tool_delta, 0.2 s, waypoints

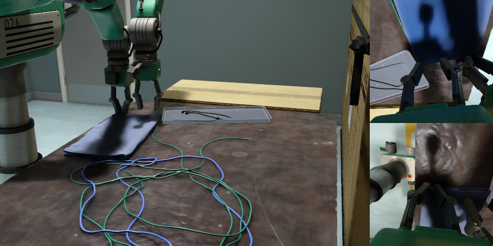R -201 375 1231, -1 100 -1, 92 0 -39, 8. L -114 352 1195, 0 100 -1, -98 0 18, 37. Base. Camera 396, -1 32 95, 100 2 0

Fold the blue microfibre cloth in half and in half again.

R500500500500500500497 L491498522500499500500
